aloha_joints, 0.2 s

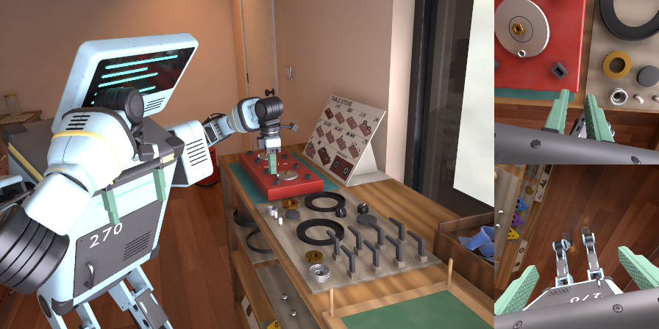R joints 128 17 -56 121 -59 115 -66, 292 -65 1150, 0 0 -100, 0 -100 0, 110. L joints -53 64 103 130 101 -110 58, 229 517 1023, 0 0 -100, 68 -74 0, 23. Torso joints 405. Base. Camera 929 -491 1479, -59 74 -33, 79 60 -8
[-0.920, 1.116, 1.791, 2.268, 1.759, -1.918, 1.010, 0.21, 2.227, 0.291, -0.970, 2.110, -1.036, 2.007, -1.144, 1.00, 0.405, 0.000, 0.000, 0.000]

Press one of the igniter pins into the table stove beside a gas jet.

[-0.918, 1.243, 1.770, 2.305, 1.788, -1.884, 1.145, 0.21, 2.227, 0.291, -0.970, 2.110, -1.036, 2.007, -1.145, 1.00, 0.405, 0.000, 0.000, 0.000]
